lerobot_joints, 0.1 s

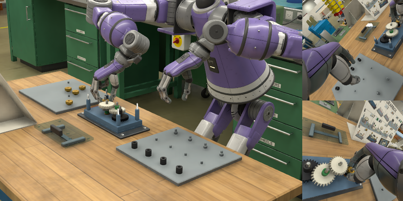R joints 123 22 -104 111 58 -98 122, 505 -51 71, 1 -1 -100, 84 -54 2, 19, tips 14 29 125, 24 63 125, 7 63 125, -10 43 56. L joints 111 81 -71 122 83 -64 19, 472 272 163, 1 0 -100, -91 42 -1, 39, tips 15 -20 125, 21 -74 125, 4 -74 125, -13 -75 121. Torso joints 404. Base. Camera 1408 1311 662, -59 -73 -34, -78 63 1
{"right_j1.pos": 123.5, "right_j2.pos": 22.3, "right_j3.pos": -103.6, "right_j4.pos": 111.4, "right_j5.pos": 58.0, "right_j6.pos": -98.0, "right_j7.pos": 122.1, "right_grip.pos": 20, "right_thumb_x.pos": 14.4, "right_thumb_y.pos": 28.9, "right_thumb_z.pos": 124.8, "right_index_x.pos": 23.8, "right_index_y.pos": 62.8, "right_index_z.pos": 125.1, "right_middle_x.pos": 6.5, "right_middle_y.pos": 62.8, "right_middle_z.pos": 125.3, "right_ring_x.pos": -10.1, "right_ring_y.pos": 43.0, "right_ring_z.pos": 56.1, "left_j1.pos": 110.7, "left_j2.pos": 80.5, "left_j3.pos": -71.5, "left_j4.pos": 121.9, "left_j5.pos": 83.2, "left_j6.pos": -64.0, "left_j7.pos": 18.6, "left_grip.pos": 41, "left_thumb_x.pos": 15.1, "left_thumb_y.pos": -19.8, "left_thumb_z.pos": 124.7, "left_index_x.pos": 21.1, "left_index_y.pos": -74.1, "left_index_z.pos": 125.4, "left_middle_x.pos": 3.9, "left_middle_y.pos": -73.9, "left_middle_z.pos": 125.2, "left_ring_x.pos": -12.5, "left_ring_y.pos": -74.7, "left_ring_z.pos": 121.3, "t1.pos": 404.1, "forward.pos": 0.0, "left.pos": 0.0, "turn_left.pos": 0.0}

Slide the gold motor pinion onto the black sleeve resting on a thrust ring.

{"right_j1.pos": 123.5, "right_j2.pos": 22.3, "right_j3.pos": -103.6, "right_j4.pos": 111.4, "right_j5.pos": 58.0, "right_j6.pos": -98.0, "right_j7.pos": 122.1, "right_grip.pos": 4, "right_thumb_x.pos": 15.9, "right_thumb_y.pos": 41.1, "right_thumb_z.pos": 122.2, "right_index_x.pos": 22.7, "right_index_y.pos": 57.3, "right_index_z.pos": 123.5, "right_middle_x.pos": 6.0, "right_middle_y.pos": 56.8, "right_middle_z.pos": 123.5, "right_ring_x.pos": -10.1, "right_ring_y.pos": 43.1, "right_ring_z.pos": 56.1, "left_j1.pos": 110.7, "left_j2.pos": 80.5, "left_j3.pos": -71.5, "left_j4.pos": 121.9, "left_j5.pos": 83.2, "left_j6.pos": -64.0, "left_j7.pos": 18.6, "left_grip.pos": 41, "left_thumb_x.pos": 15.3, "left_thumb_y.pos": -19.7, "left_thumb_z.pos": 124.9, "left_index_x.pos": 21.1, "left_index_y.pos": -74.5, "left_index_z.pos": 125.9, "left_middle_x.pos": 3.9, "left_middle_y.pos": -73.9, "left_middle_z.pos": 125.7, "left_ring_x.pos": -12.5, "left_ring_y.pos": -74.5, "left_ring_z.pos": 121.3, "t1.pos": 404.1, "forward.pos": -0.1, "left.pos": 0.0, "turn_left.pos": 0.0}
